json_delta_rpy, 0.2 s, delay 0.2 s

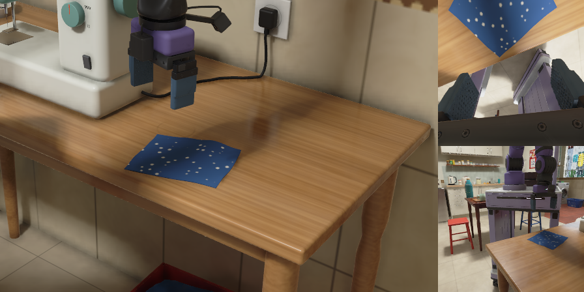R 623 183 150, 0 0 -100, 50 -87 0, 94. Camera 497 -849 607, 19 86 -47, 98 -18 5

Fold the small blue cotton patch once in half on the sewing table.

{"arm": {"position": {"x": 4.9, "y": -5.3, "z": -17.8}, "rotation": {"roll": 0.0, "pitch": 0.1, "yaw": 8.2}}}
